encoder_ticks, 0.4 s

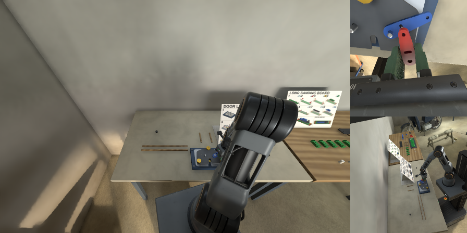R joints 43 20 134 -1 26 -46, 296 -222 955, 0 -1 -100, 7 -100 1, 23. Torso joints 582. Base. Camera 20 145 1615, 71 -19 -68, -26 -97 0
2538,2275,3567,2039,2348,1522,23,582,0,0,2048

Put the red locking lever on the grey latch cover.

2432,2269,3585,2045,2334,1242,0,582,0,0,2048
